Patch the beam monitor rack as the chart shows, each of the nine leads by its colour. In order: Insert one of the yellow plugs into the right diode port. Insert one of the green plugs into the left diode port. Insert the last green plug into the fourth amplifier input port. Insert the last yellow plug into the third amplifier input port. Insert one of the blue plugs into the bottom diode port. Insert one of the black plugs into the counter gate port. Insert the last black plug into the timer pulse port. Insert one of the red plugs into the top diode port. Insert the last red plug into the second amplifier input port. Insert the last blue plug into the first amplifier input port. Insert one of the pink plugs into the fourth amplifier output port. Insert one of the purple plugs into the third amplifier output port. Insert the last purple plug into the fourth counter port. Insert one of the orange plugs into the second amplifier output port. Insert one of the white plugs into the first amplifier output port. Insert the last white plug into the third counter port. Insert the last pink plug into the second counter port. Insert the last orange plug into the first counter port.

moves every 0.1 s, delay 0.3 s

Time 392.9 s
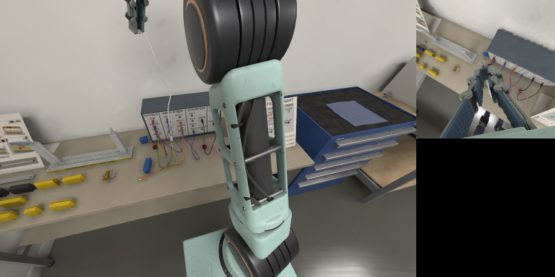C546 R448520385461588528558500581010e507508300 E486546

hold
hold
hold
hold
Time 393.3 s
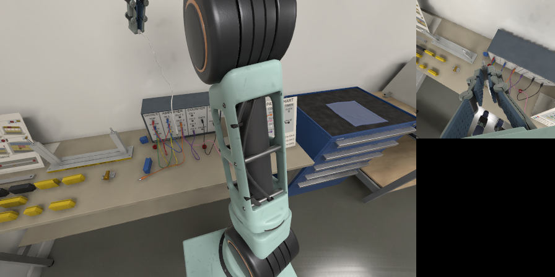C546 R448520385461588528558500581010e507508300 E486546

hold
hold
hold
hold
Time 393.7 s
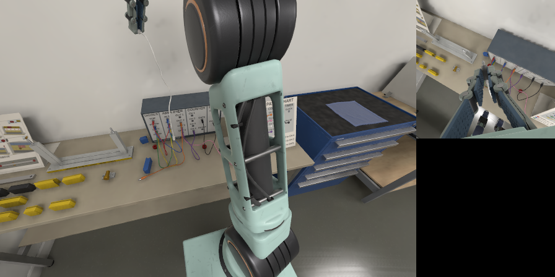C546 R448519385461588528558500581010e507508300 E486546

hold
hold
hold
hold
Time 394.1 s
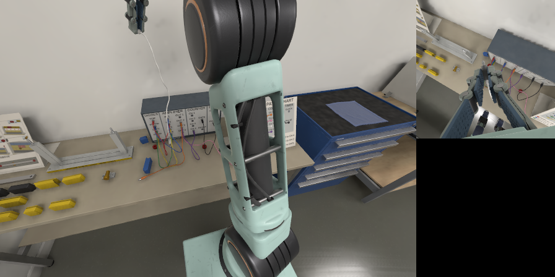C546 R448519385461588528558500581010e507508300 E486546

hold
hold
hold
hold
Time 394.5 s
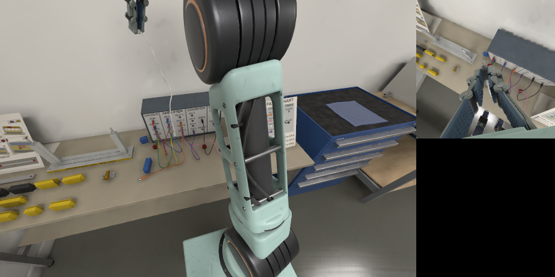C546 R448519385461588528558500581010e507508300 E486546

hold
hold
hold
hold
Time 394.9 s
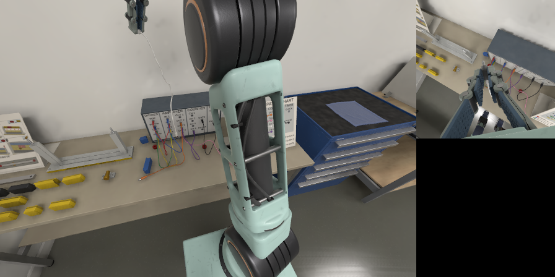C546 R448520385461588528558500581010e507508300 E486546

hold
hold
hold
hold
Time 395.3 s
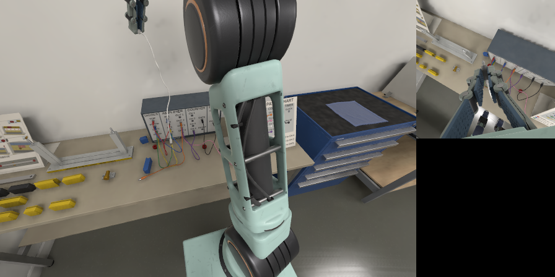C546 R448519385461588528558500581010e507508300 E486546

hold
hold
hold
hold
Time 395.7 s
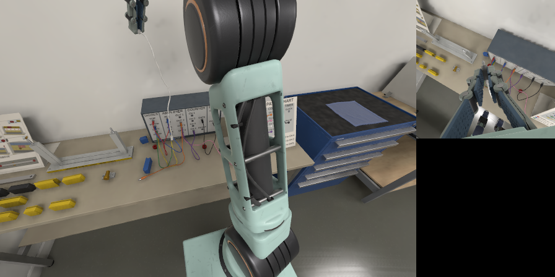C546 R448519385461588528558500581010e507508300 E486546

hold
hold
hold
hold
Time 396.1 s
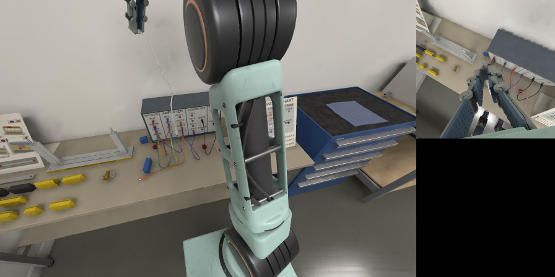C546 R448519385461588528558500581010e507508300 E486546

hold
hold
hold
hold
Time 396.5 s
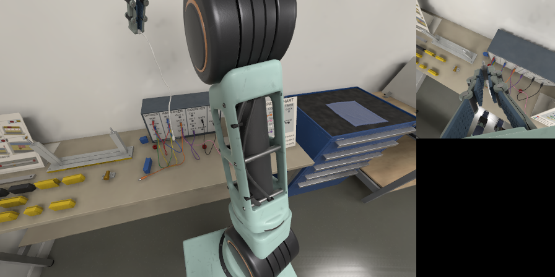C546 R448519385461588528558500581010e507508300 E486546

hold
hold
hold
hold
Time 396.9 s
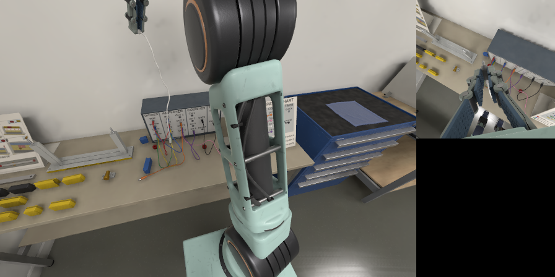C546 R448519385461588528558500581010e507508300 E486546

hold
hold
hold
hold
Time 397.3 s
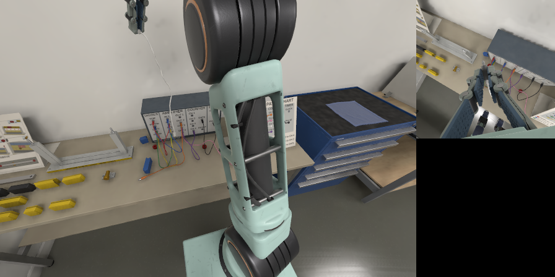C546 R448519385461588528558500581010e507508300 E486546

hold
hold
hold
hold
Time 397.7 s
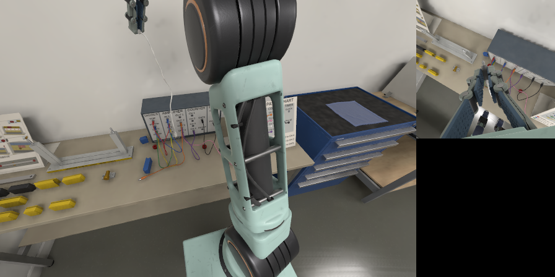C546 R448519385461588528558500581010e507508300 E486546

hold
hold
hold
hold
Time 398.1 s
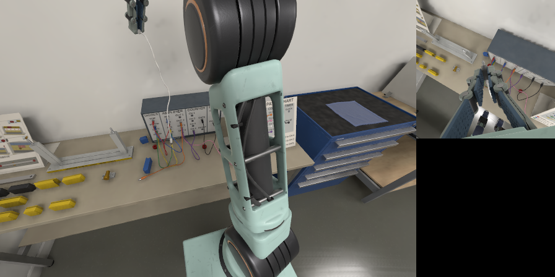C546 R448519385461588528558500581010e507508300 E486546

hold
hold
hold
hold
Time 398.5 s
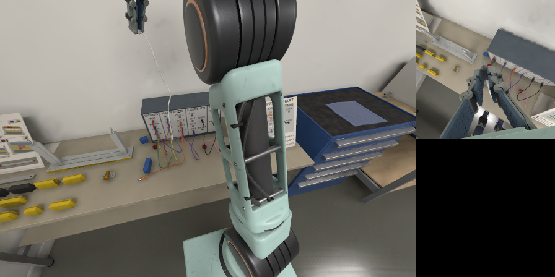C546 R448519385461588528558500581010e507508300 E486546

hold
hold
hold
hold
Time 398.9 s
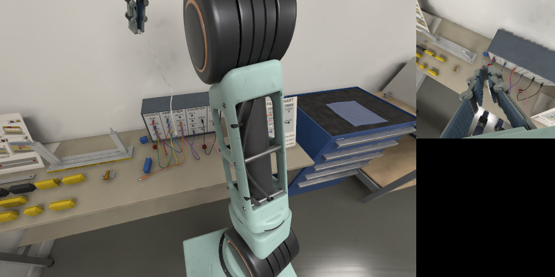C546 R448519385461588528558500581010e507508300 E486546

hold
hold
hold
hold
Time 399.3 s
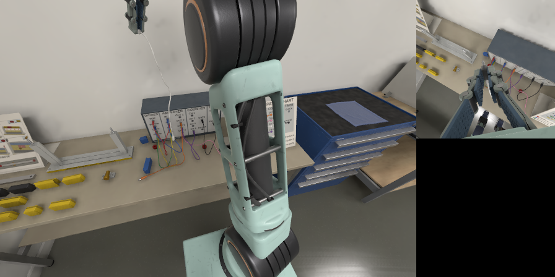C546 R448519385461588528558500581010e507508300 E486546

hold
hold
hold
hold
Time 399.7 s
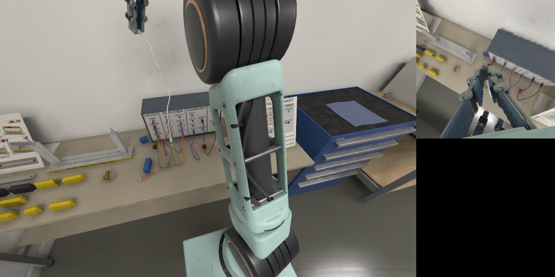C546 R448519385461588528558500581010e507508300 E486546

hold
hold
hold
hold
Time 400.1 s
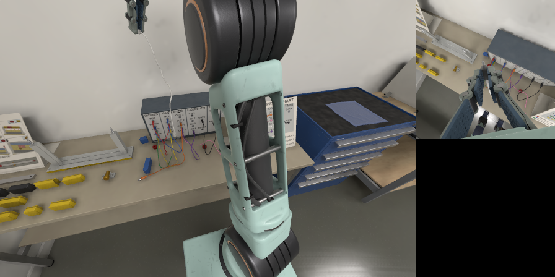C546 R448519385461588528558500581010e507508300 E486546

hold
hold
hold
hold
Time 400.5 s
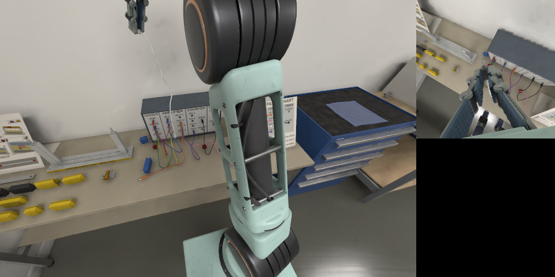C546 R448519385461588528558500581010e507508300 E486546

hold
hold
hold
hold
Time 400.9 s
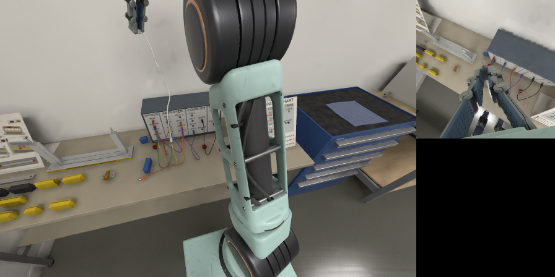C546 R448519385461588528558500581010e507508300 E486546

hold
hold
hold
hold
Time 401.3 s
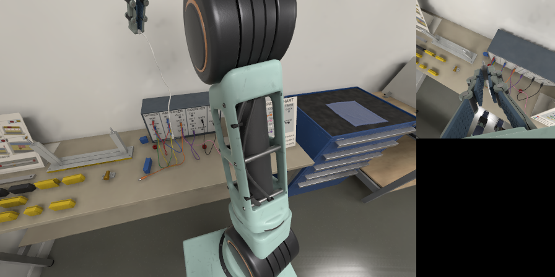C546 R448519385461588528558500581010e507508300 E486546

R500502500499501499500
R500505500499502499500
R497509497498503498500
R495512491497504496500
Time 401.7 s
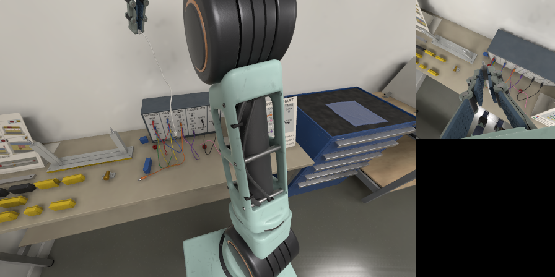C546 R448519385461588528558500581010e507508300 E486546

R492517485496506495500
R489521481495507494500
R489524482494508493500
R489527486493509493500
